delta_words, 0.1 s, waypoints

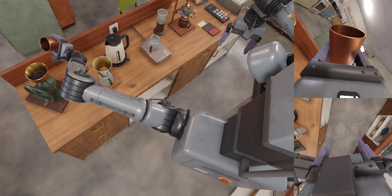R 392 524 489, 0 100 0, 94 0 -34, 94. L -463 789 688, -79 4 62, 35 -79 50, 74. Base. Camera 1206, 7 90 42, 100 -8 0

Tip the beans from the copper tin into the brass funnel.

R right 0 L right 56 down 6 away 29 tipnear 10 cw 5 tipleft 10 close 5 B500499500
